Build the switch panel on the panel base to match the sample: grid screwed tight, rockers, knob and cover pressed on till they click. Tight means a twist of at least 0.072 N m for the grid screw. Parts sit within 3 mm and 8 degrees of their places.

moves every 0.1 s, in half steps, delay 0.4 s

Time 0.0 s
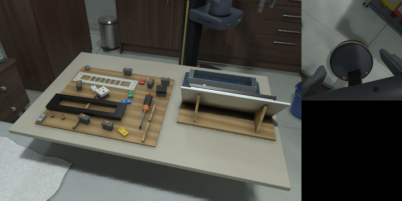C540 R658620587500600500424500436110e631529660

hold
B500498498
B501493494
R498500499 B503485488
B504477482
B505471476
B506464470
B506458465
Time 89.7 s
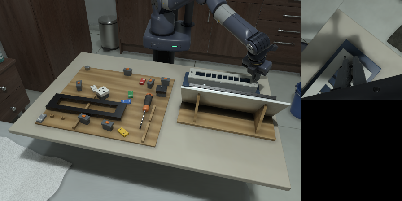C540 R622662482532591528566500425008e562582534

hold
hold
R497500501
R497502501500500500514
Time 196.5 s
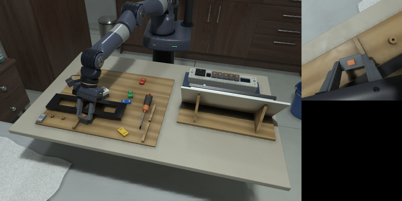C540 R433667424480589460411500545043e481603524

R587490567506528496500
R596498573504528495500
R599500576504528495500
R602500575506528496500
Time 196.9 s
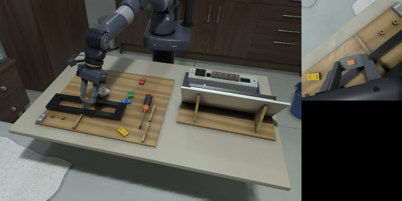C540 R441650430477591465420502559043e487583527

R600502572505528498500
R601502570503530497500
R604500569503530497500
R605500566504528500500
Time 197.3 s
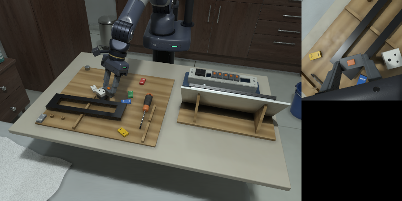C540 R461649445473592473434502575043e499562535

R609502563504530501500
R612502560502530501500
R612500555502530501500
R610500553502530501500
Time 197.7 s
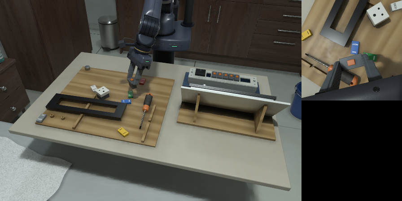C540 R483649460469593482452501587043e511552543

R613500547502530501500
R613500545502528501500
R614502543501528503500
R615502541500528504500
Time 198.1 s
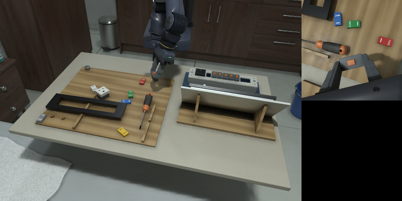C540 R510650474464593491475499597043e526547548

R616500538500528504500
R618500538500530504500
R614502539500530506500
R609504539500528506500
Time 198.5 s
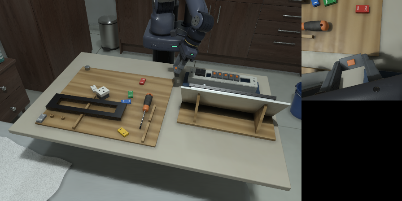C540 R531650482461592499493498600043e535547549

R585514530500520504500
R551528518499512502500
R520528508500506500500
hold
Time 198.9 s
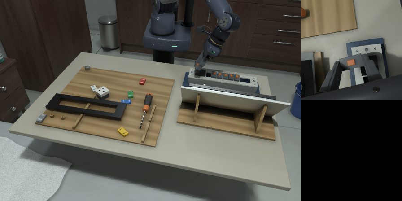C540 R557650490458590507515499599043e549552549

hold
hold
hold
hold
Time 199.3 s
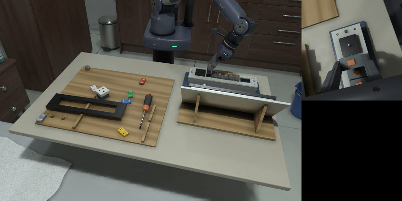C540 R570655495456589512525500597043e557558548

R497500501
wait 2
R497500501
R497508501
R497516503
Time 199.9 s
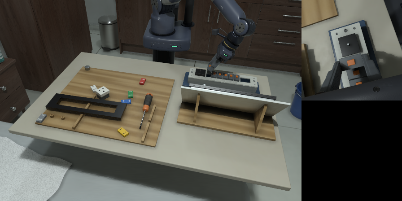C540 R569655494457589512525499597043e557558548

R499520504
R499520502
R499512502497500501500
hold
hold
